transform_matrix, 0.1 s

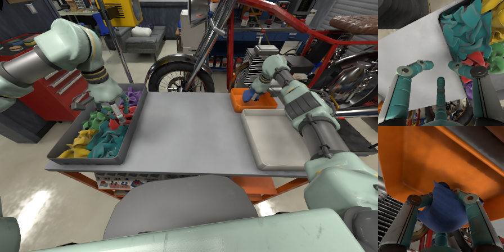R 696 -482 938, 29 -12 -95, 15 99 -7, 10, tips 0 -8 146, 13 9 146, -12 9 146. L 467 211 1080, 0 0 -100, 0 100 0, 36, tips 0 26 147, 23 -13 147, -23 -13 147. Base. Head -7 50. Camera 104 -10 1420, 64 -7 -77, -11 -99 0
right matrix: -0.944 0.150 0.295 0.696 0.120 0.986 -0.115 -0.482 -0.308 -0.073 -0.949 0.938; gripper: 0.010; thumb: 0.000 -0.008 0.146; index: 0.013 0.009 0.146; middle: -0.012 0.009 0.146
left matrix: -1.000 -0.004 -0.001 0.467 -0.004 1.000 0.003 0.211 0.001 0.003 -1.000 1.080; gripper: 0.036; thumb: 0.000 0.026 0.147; index: 0.023 -0.013 0.147; middle: -0.023 -0.013 0.147
base: 0.000 0.000 0.000
head: -0.115 0.868

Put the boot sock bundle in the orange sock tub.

right matrix: -0.939 0.151 0.309 0.702 0.117 0.985 -0.125 -0.482 -0.323 -0.081 -0.943 0.916; gripper: 0.000; thumb: 0.000 0.007 0.138; index: -0.007 -0.004 0.133; middle: 0.007 -0.004 0.133
left matrix: -1.000 -0.004 -0.001 0.467 -0.004 1.000 0.003 0.210 0.001 0.003 -1.000 1.080; gripper: 0.037; index: 0.023 -0.014 0.146; middle: -0.023 -0.013 0.146
